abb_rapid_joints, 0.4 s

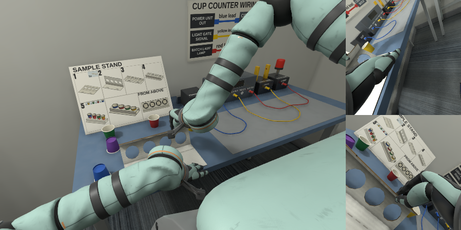R joints 130 21 -127 112 -158 74 -59, 517 4 91, 33 0 -94, 94 1 33, 0, tips 13 33 104, 18 44 106, 2 45 105. L joints 47 45 -62 135 59 -85 72, 329 32 -4, -11 -5 -99, -69 72 4, 25, tips 46 -87 62, 22 -120 81, 4 -129 85. Torso joints 210. Base. Camera 53 185 444, 80 -31 -51, -38 -93 -4
T_ROB_R: MoveAbsJ [129.7,21.5,-126.9,111.7,-157.8,74.5,-58.7], vmax, fine, tool0;
T_ROB_R: g_MoveTo 0.0;
T_ROB_R: Set_thumb [13.0,33.0,104.3];
T_ROB_R: Set_index [17.8,43.6,105.9];
T_ROB_R: Set_middle [2.5,45.4,104.7];
T_ROB_L: MoveAbsJ [47.5,44.7,-62.1,134.8,59.2,-85.1,71.8], vmax, fine, tool0;
T_ROB_L: g_MoveTo 24.6;
T_ROB_L: Set_thumb [46.5,-87.4,62.5];
T_ROB_L: Set_index [22.2,-120.3,81.2];
T_ROB_L: Set_middle [3.5,-128.8,85.5];
Set_torso [210.3];
Set_base [0.0,0.0,0.0];

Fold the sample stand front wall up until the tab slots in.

T_ROB_R: MoveAbsJ [128.2,19.9,-127.9,111.6,-160.2,76.2,-56.7], vmax, fine, tool0;
T_ROB_R: Set_thumb [15.5,60.1,91.3];
T_ROB_R: Set_index [15.7,23.7,96.3];
T_ROB_R: Set_middle [3.7,35.9,100.5];
T_ROB_L: MoveAbsJ [48.4,44.3,-62.6,133.7,61.5,-86.2,72.3], vmax, fine, tool0;
T_ROB_L: g_MoveTo 9.2;
T_ROB_L: Set_thumb [46.7,-87.8,62.7];
T_ROB_L: Set_index [22.1,-120.3,81.2];
T_ROB_L: Set_middle [1.5,-116.0,97.3];
